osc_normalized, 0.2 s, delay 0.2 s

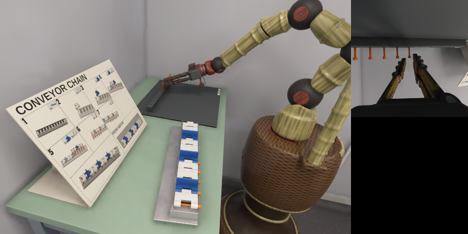R 663 -92 88, 89 27 -38, -29 96 0, 22. Camera 310 915 485, 24 -83 -51, -95 -32 6

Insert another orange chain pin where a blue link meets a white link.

[0.014, 0.002, -0.004, 0.000, 0.000, 0.000, 0.67]
